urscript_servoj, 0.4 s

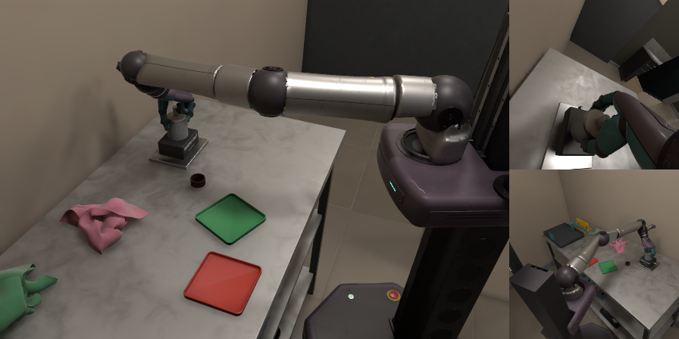R joints 4 87 -75 26 39 94 103, 651 -297 107, 0 -1 -100, -67 -74 1, 51, tips 16 12 124, 24 78 126, 7 79 126, -10 42 56, -22 42 51. Torso joints 730. Base. Camera 482 784 766, -4 -79 -61, -100 4 2
servoj([0.0753, 1.5247, -1.3082, 0.4568, 0.6753, 1.6321, 1.7925])
rq_move(118)
set_thumb([0.016, 0.012, 0.124])
set_index([0.024, 0.078, 0.126])
set_middle([0.007, 0.079, 0.126])
set_ring([-0.010, 0.042, 0.056])
set_little([-0.022, 0.042, 0.051])
set_torso([0.730])
set_base([0.000, 0.000, 0.0000])

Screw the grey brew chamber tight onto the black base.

servoj([0.1612, 1.5422, -1.2896, 0.2928, 0.6902, 1.7553, 1.9243])
rq_move(158)
set_thumb([0.014, 0.032, 0.121])
set_index([0.023, 0.065, 0.124])
set_middle([0.006, 0.066, 0.122])
set_ring([-0.010, 0.043, 0.056])
set_little([-0.021, 0.041, 0.051])
set_base([0.000, 0.000, -0.0003])
